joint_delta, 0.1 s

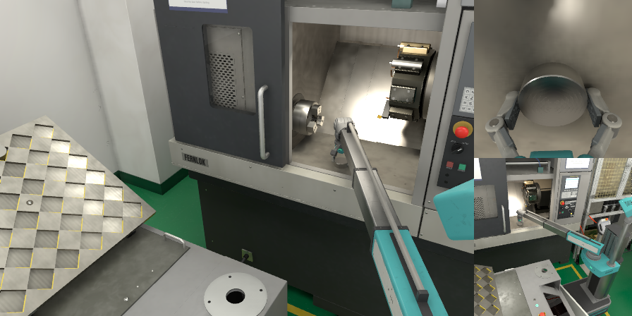R joints 61 303 303 -1 -90 30, 578 -949 -3, -1 -1 -100, 100 -1 -1, 63. Torso joints 572. Camera 58 664 1002, 49 -72 -50, -84 -53 -6

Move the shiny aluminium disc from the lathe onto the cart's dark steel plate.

R500500500500500500490 T509
